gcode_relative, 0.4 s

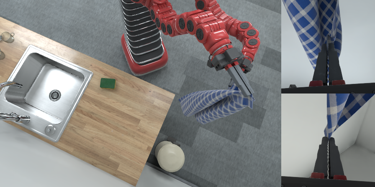R 821 -6 626, 99 2 14, -2 100 -1, 2. L 774 138 316, 62 -78 4, 79 62 0, 2. Camera 803 -337 1138, -17 6 -98, 35 94 0

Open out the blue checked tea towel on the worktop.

T1 G91 G1 X40.7 Y-83.7 Z7.3 A0.3 B-2.7 C-5.0 S0.0
T2 G91 G1 X-23.2 Y-38.0 Z69.3 A-1.6 B-1.2 C1.7 S0.0
